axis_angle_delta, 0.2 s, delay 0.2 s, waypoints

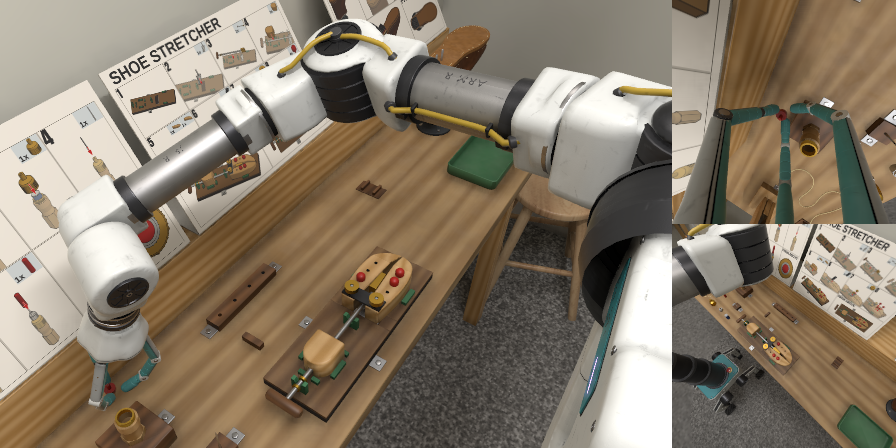R 611 51 76, 27 9 -96, -95 17 -25, 18, tips 0 -15 199, 15 9 201, -10 9 200. Base. Camera 105 273 835, 36 -63 -69, -87 -50 0

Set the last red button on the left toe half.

position: -4.9 -9.4 4.1; rotation: 0.53 0.04 -0.84 30.7; gripper: 0.2; thumb: 0.0 0.7 -0.2; index: 0.0 0.0 0.0; middle: 0.4 -0.5 -0.1
base: 0.0 0.0 0.0
